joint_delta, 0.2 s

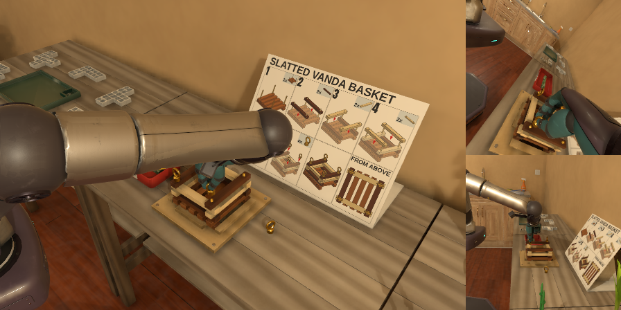R joints 61 50 58 81 1 83 -109, 490 -103 140, -1 13 -99, -14 98 13, 0, tips 15 42 124, 23 52 125, 6 51 125, -10 43 56, -22 41 51. Torso joints 580. Base. Camera 189 -617 672, 46 65 -61, 81 -58 -1

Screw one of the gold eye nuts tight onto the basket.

R500502499501499497498500t501514494i499493497m499492496r500500500l501500501 B500500500
